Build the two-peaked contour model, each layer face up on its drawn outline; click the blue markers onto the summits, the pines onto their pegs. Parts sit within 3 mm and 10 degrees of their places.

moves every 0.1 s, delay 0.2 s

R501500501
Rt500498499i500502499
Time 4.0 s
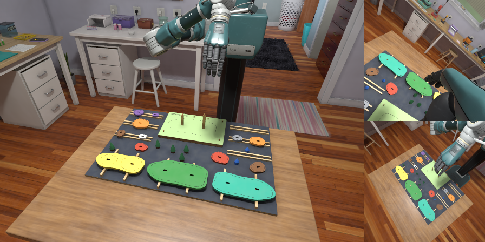C537 R531581437500600501479501402096t515488623i521606624m504606625r487607622l472604602e474578490

Rt500492497i500509496m500505498r500503499
R502499501t498485492i500516491m500513492r500510495l499505497
Rt498481487i500522485m500519487r500513491l499511492
Rt502483487i500515488m500518486r500520485l498518484
Rt502490491i500510490r500514488l499513487
Rt501496495i500505494m500506495r500510492
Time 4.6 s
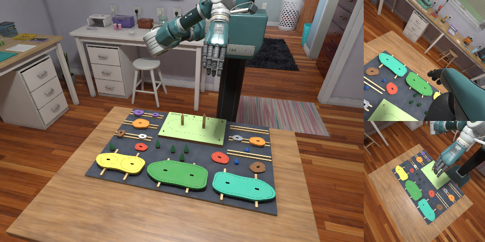C537 R531581437500600501479501402096t513470613i521623615m504622616r487617615l471612597e474578490

Rt498499498l499505494
Ri500499500m500500501r500501500l500503497
R500501499t500505506i500493507m500493506r500494506l501497504
R499502497t501511510i500489510m500488510r500488510l502490510e496498503
R496506492t501512509i500488509m500487509r500487510l502489511e493496506
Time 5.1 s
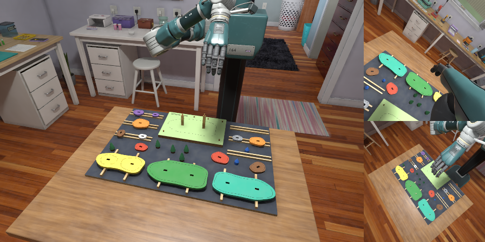C537 R531581437500600501479501402096t514464606i521629607m504630609r487631605l469625583e474578490

R493509487t501510506i500492505m500492505r500493504l501491508
R489515480t500506503i500494504m500495504r500494504l501497503
R486519474t500504502m500497502l500498502
R483523469i500498501m500499500r500497502e490497508
R481526466t500509503i500490504m500493502
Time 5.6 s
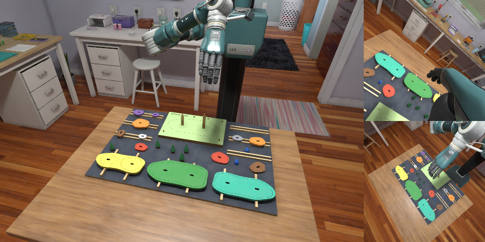C537 R527586429500600501479501402096t515479618i521615619m504615620r487616616l472613596e472578492

R479526465499501500500t500497498i500499500m500500501
R480527464t500501500i500499500m500501500
R480527463499501500500t500497499i500505498m500503499
R480528464t501499500
R481529465t500499500
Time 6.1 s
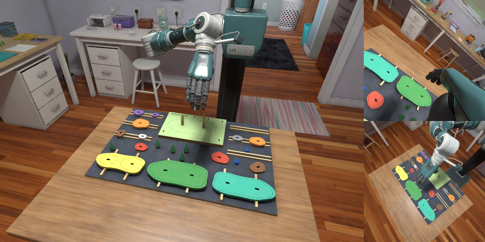C537 R517599411500600501479501402096t515481619i521611621m504614621r487614618l472611597e470581493

R481530466
R482533468
R484536471499501500500
R487540475
R489542478499501501500
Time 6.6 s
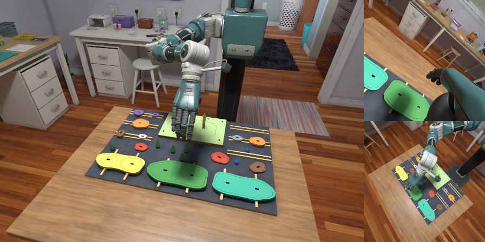C537 R506615393500600501478501402096t515481619i521613620m504614621r487614618l472611597e475587490

R492543483
R495542487
R498537492
R499530495
R500520497
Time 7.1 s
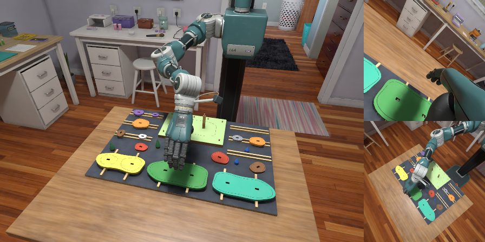C537 R501637384500600501477501403096t515481619i521613620m504614621r487614618l472611597e481596487

R501513499
R501507500
hold
hold
hold
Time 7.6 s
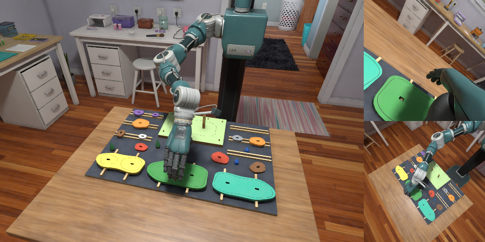C537 R500646382500600501477501403096t515481619i521613620m504614621r487614618l472611597e483600486

hold
hold
R503498502
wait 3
R501501501
R501502501
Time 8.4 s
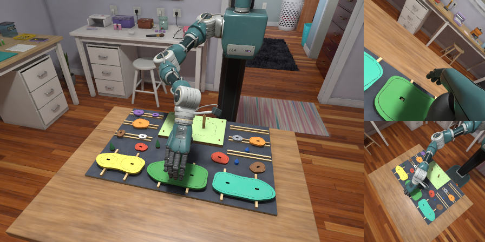C537 R501645383500600501477501403096t515481619i521613620m504614621r487614618l472611597e483601487

R501506501
R501509501
R501513501
R500516501
R500518501
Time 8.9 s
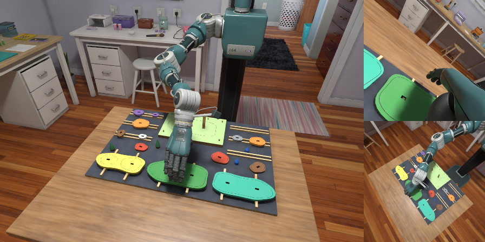C537 R501648383500600501477501403096t515481619i521613620m504614621r487614618l472611597e484602487

R500518501
R500515501
R500512501e503502499
R500507501
R501503500
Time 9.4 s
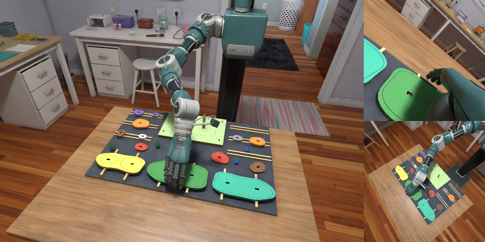C537 R500657382500600501477501403096t515481619i521613620m504614621r487614618l472611597e485605487

hold
R501500501
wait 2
Rt500506503i500494503m500495503r500495503l500491506
Rt500511505i500488505m500489504r500489504
Rt500511505i500488505m500488504r500488503
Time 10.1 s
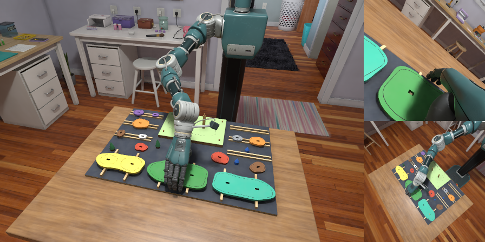C537 R500659382500600501477501403096t515481619i521613620m504614621r487614618l472611597e485606487

Rt500501500i500501500m500501500r500496502l500498501
Rt500506501i500499500m500502499r500500501
Rt500515502i500494501m500500499
Rt500521503i500490503m500495501r500497501
Ri500490503
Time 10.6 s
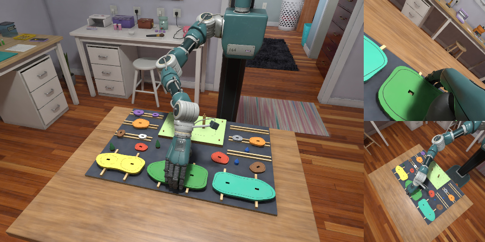C537 R500659382500600501477501403096t515488623i521606624m504607624r487605622l472603603e485606487

Rt500524504i500481504m500489502l501497502
Rt500521504i500482504m500490501l501494503
Rt500521504m500491501
Rt501525504
Rt501523504i499486504m500494501r500499500
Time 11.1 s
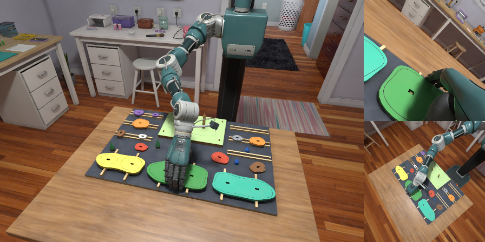C537 R500659382500600501477500403096t515492624i521604624m504603625r487604622l472600605e485605487

R501500501t501521503i499486503
R501498501t501523503i499484503
R501495501t501525503i500482503m500493500r500498500
R501489502t501527504i500484503
R501482502r500498500
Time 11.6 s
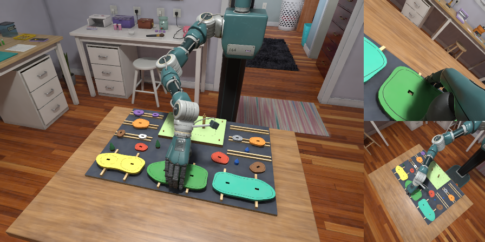C537 R500658382500600501477501403096t515490624i521604625m504602625r487604622l473597606e485605487

R501477502i500488502
R501474501t500509500i500500499m500497500l500503499
R502467501t499479497i500513497m500503500r500499499l500502499
R501500501l500502499
hold
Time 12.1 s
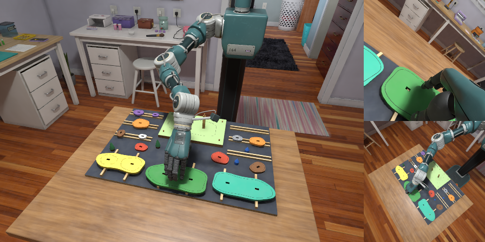C537 R500651383500600500477500403060t516516628i520585629m504597625r488601622l473597606e483602487

Ri501510497
Ri501510497
hold
Rt500497499m500504500r500503500l500503499
Rt500492497i500510497m500509499r500508499l500507496
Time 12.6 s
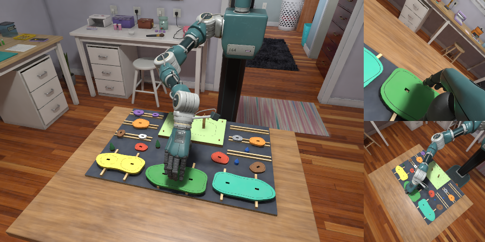C537 R500650382500600501477501403089t515494625i521597627m504600625r488600621l472599605e484602487

R500501499t500486494i500516493m500513496r500513496l500508495
R499502497t500489495i500515493
R497503495t500494497i500509495
R496504493l500504497
R495507492500501500500
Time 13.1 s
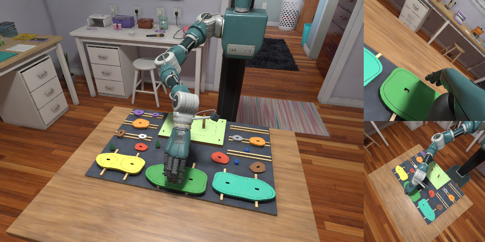C537 R499650382500600501477501403096t515482620i521610623m504612622r488612618l473606601e484602486

R497510494l499504497
R499513498499501501500
R500513500499501501500
R501511501l499504497
R501507501
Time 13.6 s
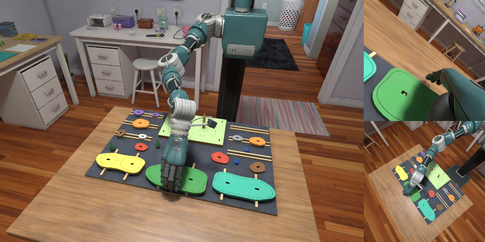C537 R497655378500600501476500403096t515481619i521611622m504613621r487614617l473607600e488603484

R501504501
R501502501l499504497
hold
hold
hold
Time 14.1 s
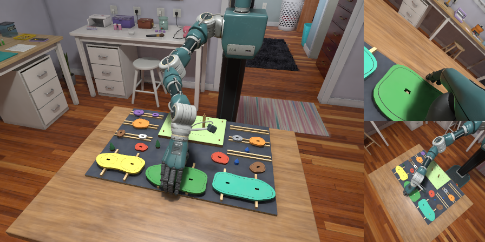C537 R497659378499600500475500403096t515481619i521611622m504613621r487614617l472609599e489605484

Rl500501499
R500500502
R500501502
R501502501l499503498
R502502501
R502502501
R501501501l500500499
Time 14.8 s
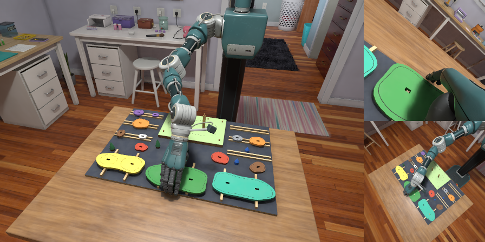C537 R497659378499600500475500403096t515481619i521611622m504613621r487614617l472609599e489605484

R501501501l500499500
R501501501
R501502501
R501502501l500500501
R502502501
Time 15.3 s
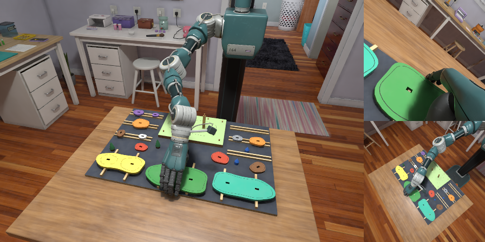C537 R497661378499600500475500403096t515481619i521611622m504613621r487614617l472611597e490606484

R502501501i501505497
R502501501i501505496
R501502501i501505496
R501502501i500505495
R501502502i500504497
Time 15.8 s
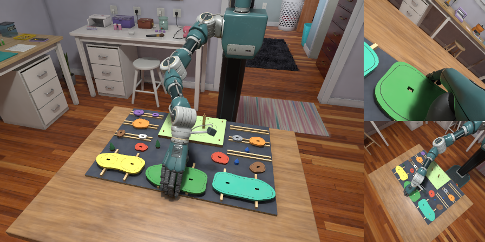C537 R497662378499600500475500403096t515481619i521613621m504613621r487614617l472611598e490606484

R501499501i500498500l500501499
hold
R501499501
hold
hold
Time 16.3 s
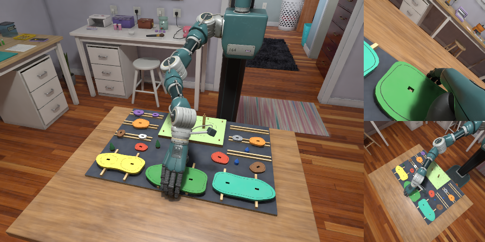C537 R497662378499600501475501403096t515480619i521614620m504613621r487614617l472610598e491606484

hold
R501498501
R500497501499500500500
R500495501498500500500
R500495501496500501500
R499495499496500501500
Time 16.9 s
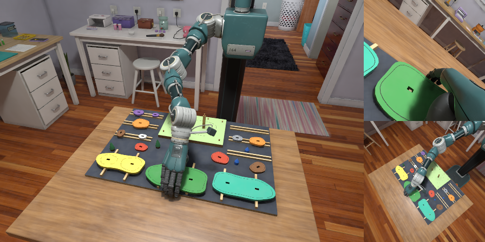C537 R497662378499600500475500403096t515480619i521613620m504613621r487614617l472609599e490606484

R497496498496500501500
R498497497497500501500
hold
hold
hold
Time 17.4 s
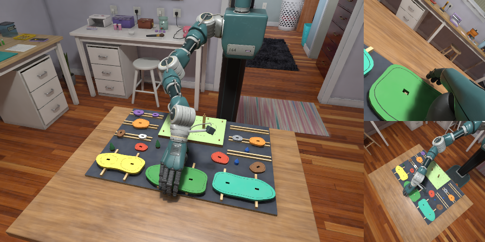C537 R496660377498600494475494403096t515480619i521613620m504613621r487614617l472609599e488607486

Ri500490503m500490502r500490503
Ri501490503r499490503
Ri501490503m500490502r499490503
Ri500490502m500490501r499490502
Ri500490502m500490501r500490502
Ri499490502m500491501r500490501
Ri500490501m500492501r500490501
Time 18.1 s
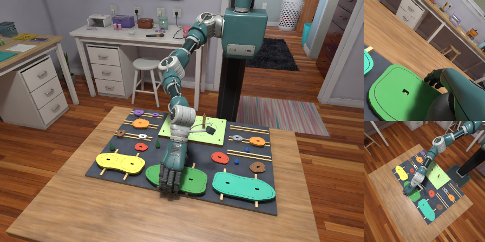C537 R496660377498600494475494403096t515480619i522601624m504601624r487601621l472609599e488607486

Ri499490501m500492501r500490500
Ri500490501m500491500r501490500
R501500501i500490500m500491499r501490500
Ri500490500m500490499r501490500
Rt498505502i500492500r501490500
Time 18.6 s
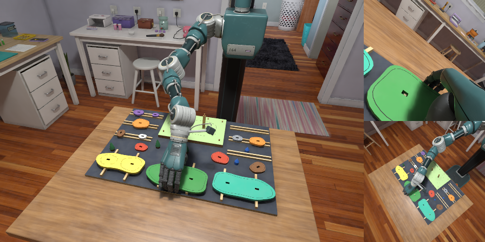C537 R496660377498600494475493403096t516477618i521590626m504590625r487590622l472610599e488607486

Ri500494500m500491499
hold
R501499502
R501498502
R501496501
R501495501
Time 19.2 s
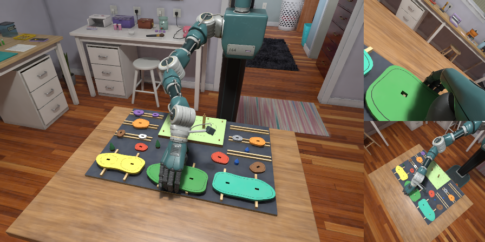C537 R496660377498600494475493403096t518475617i521588625m504587625r487587622l472610598e488607486

R501493501
R501493501
R501492501
R501492501
R501492501
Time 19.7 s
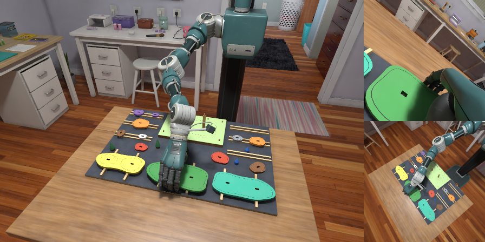C537 R496658377498600494475494403096t518475617i521588625m504587625r487587622l472610598e488606486

R501494501
R501496501
R501497501
R501497501
hold
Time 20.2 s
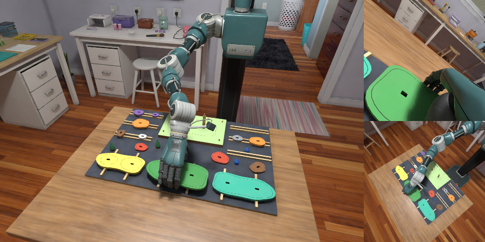C537 R496656377498600494475493403096t518475617i521588625m504587625r487587622l472610598e487605486

hold
hold
R501498502
R501496502
R501493502
R501489501
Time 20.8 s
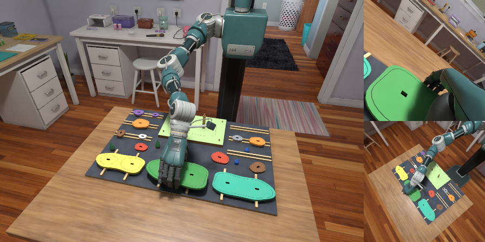C537 R496655377498600494475494403096t518475617i521588625m504587625r487587622l472610598e487605486

R501486501
R502483502
R502479504
R503476505
R503474509
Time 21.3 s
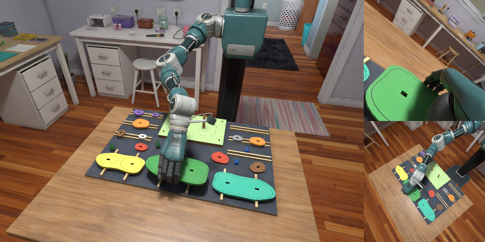C537 R496649377498600494475493403096t518475617i521588625m504587625r487587622l472610598e486603486

R504475513
R505477519e483493510
R507482525500499500500e480495514
R508488530
R508494533
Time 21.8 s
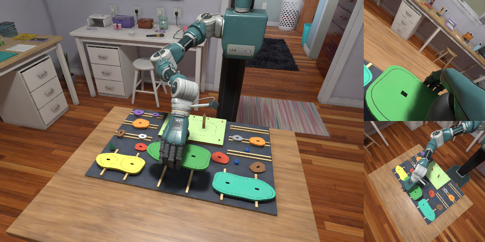C537 R497637383498600493475493403096t518475617i521588625m504587625r487587622l472611598e480600489

R508498533501499500500
R508499533
R508500532501499500500
R508500532500499500500
R508500533
